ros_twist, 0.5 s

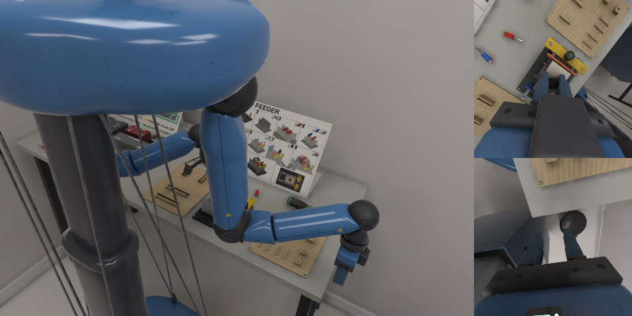R 229 -519 75, 0 0 -100, 100 0 0, 40. L 303 -104 130, 18 -38 -91, -90 -44 0, 21. Base. Camera -444 -525 855, 73 39 -57, 50 -86 5

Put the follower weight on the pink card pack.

right_twist: {linear: {x: 0.000, y: 0.000, z: 0.000}, angular: {x: 0.00, y: 0.00, z: 0.00}}
right_gripper: {position: 0.040}
left_twist: {linear: {x: -0.001, y: 0.000, z: -0.021}, angular: {x: 0.00, y: 0.00, z: 0.00}}
left_gripper: {position: 0.000}
cmd_vel: {linear: {x: 0.000, y: 0.000}, angular: {z: 0.000}}
